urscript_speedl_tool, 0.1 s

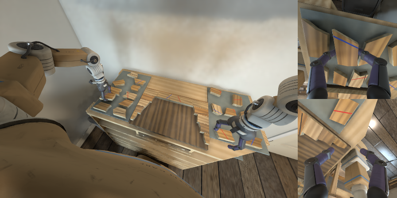R 350 475 153, 0 100 0, 33 0 -95, 68, tips 0 -43 146, 0 42 147. L -302 558 482, 0 100 1, 11 -1 99, 51, tips 0 33 146, 0 -34 146. Base. Camera 605, 0 78 63, 100 0 0

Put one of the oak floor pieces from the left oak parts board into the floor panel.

speedl(in_tool([0.000, 0.000, 0.000, 0.00, 0.00, 0.00]), a=5) # right
rq_move(116) # right
set_thumb([0.000, 0.000, 0.000]) # right
set_index([0.000, 0.000, 0.000]) # right
speedl(in_tool([-0.121, -0.018, -0.062, 0.03, -0.01, -0.99]), a=5) # left
rq_move(182) # left
set_thumb([0.000, 0.000, 0.000]) # left
set_index([0.000, 0.000, 0.000]) # left
set_base([0.000, 0.000, 0.00])
